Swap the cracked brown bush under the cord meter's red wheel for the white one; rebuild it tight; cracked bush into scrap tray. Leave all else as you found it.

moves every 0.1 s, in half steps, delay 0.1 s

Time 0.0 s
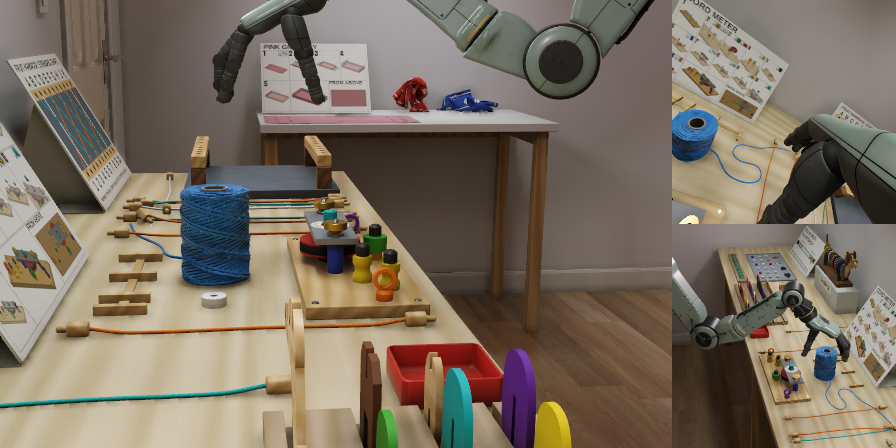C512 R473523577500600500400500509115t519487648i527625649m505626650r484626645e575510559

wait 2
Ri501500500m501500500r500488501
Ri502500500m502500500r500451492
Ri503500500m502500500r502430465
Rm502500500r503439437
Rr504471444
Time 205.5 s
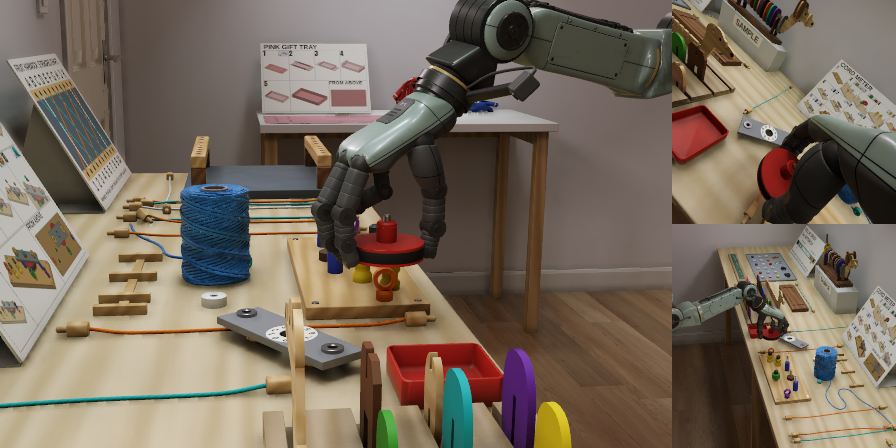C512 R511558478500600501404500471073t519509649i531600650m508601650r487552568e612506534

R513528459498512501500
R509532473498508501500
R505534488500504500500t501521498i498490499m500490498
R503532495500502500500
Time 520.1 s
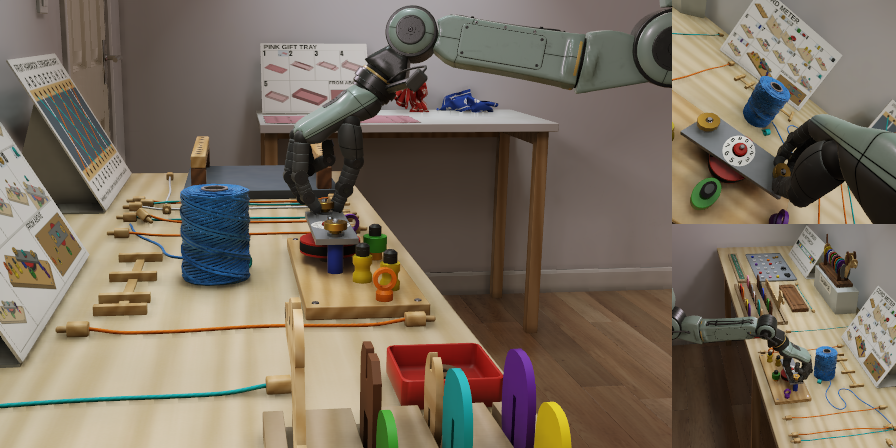C512 R494560558500600500400500490011t519541648i531572649m507570649r486551568e607506549

Rt502516496
R496508499t502515496i499496499
Rt502514496i499497499m500495498
R496508499t501512496
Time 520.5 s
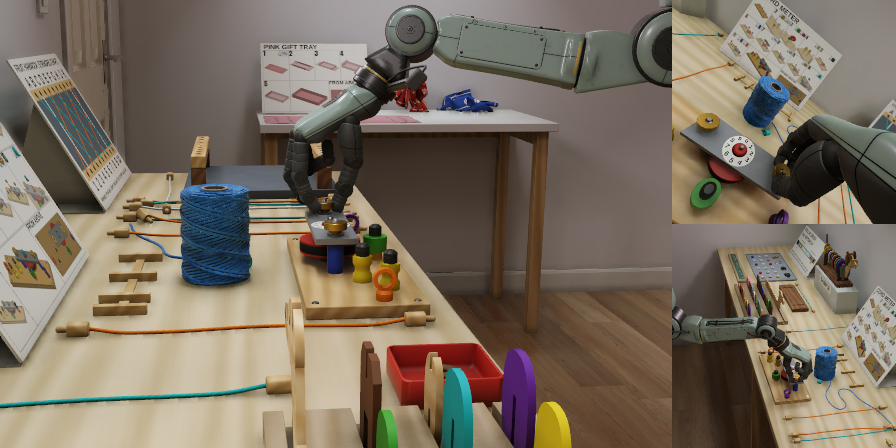C512 R494560558500600500400500491012t519540649i531572649m507570649r486551568e607506549

Rt501512497i498498500m501496499
Rt501512497
R496508499500504500500t502516496i499496499m501494498
R496508499500508500500t502515496m500495498
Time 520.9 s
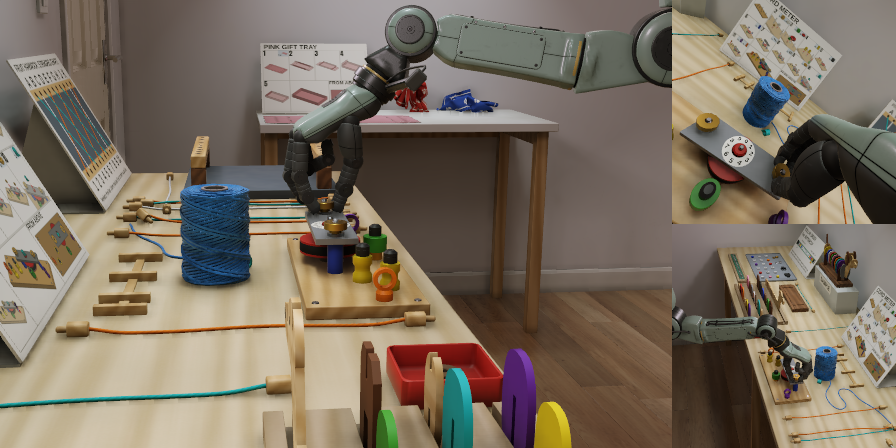C512 R494560558500600500400500491013t519540649i531573650m508570650r486551568e607506549

R495508497500512500500t501511497i499497499m500497499
R495510497500520500500t501509498i499499500
R495510497500526500500t501508498m500498499
R497510497500534500500r500500501
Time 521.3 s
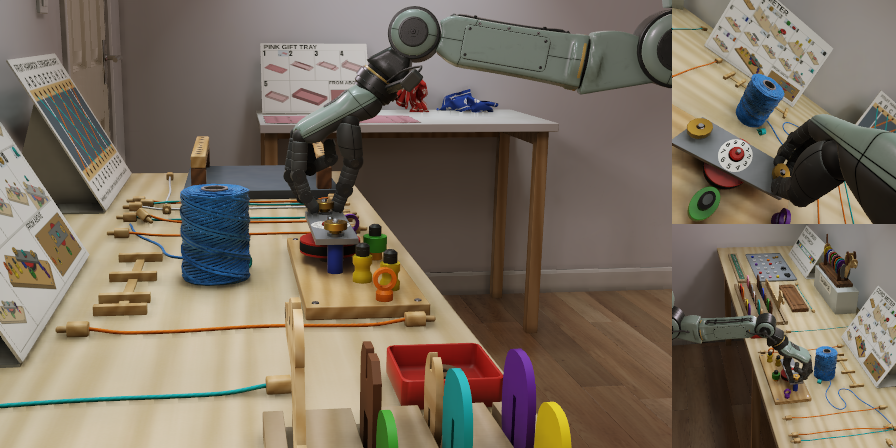C512 R493560558499600500400499503015t518539649i531573650m507571650r486551568e608506548

R498510499502536499500t502507498i499499499m501499499r500499502
R497508497502532499500m501498499r500499504
R499508496500526500500t503510498i499497499m500496499
R498508494500518500500t504514497i499495499m500495499
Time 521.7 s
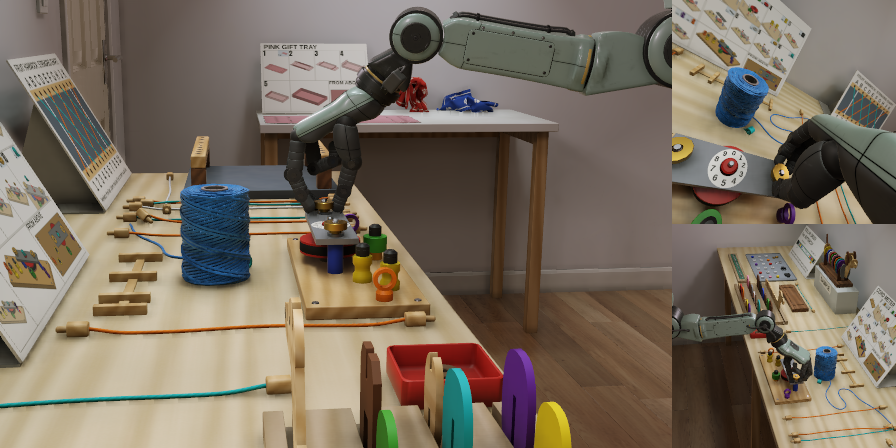C512 R493560559500600500404500527016t517538649i531574649m508572649r487550571e609506546

R498508494500510500500t505521494i498491498m500492497r500500499
R496508493500504500500t505523492i498490497m500492496
Rt505519494i499493498m500495498r500501497
Rt505512497i499495499m500499500
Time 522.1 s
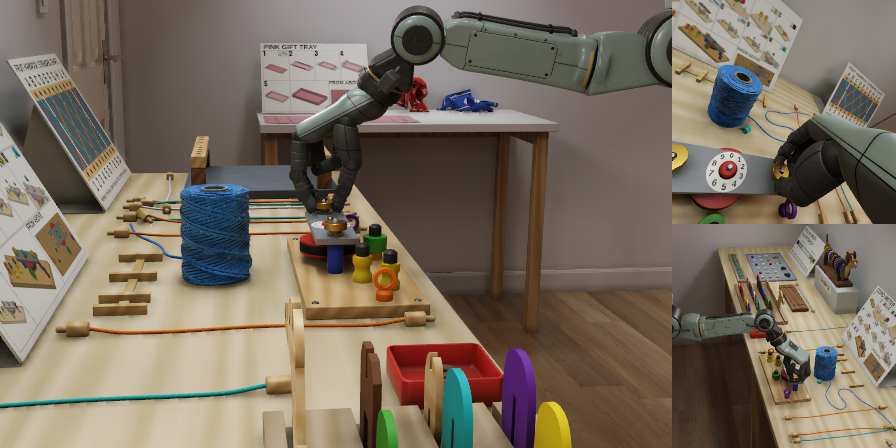C512 R494560559500600500406500534009t515542648i531573650m507566647r487550570e609506546

Rt506510498m500501501r500501498
Rt506509498i499496499
Rt506508499i499498499m501501501r500500499
Rt505507499m501501501
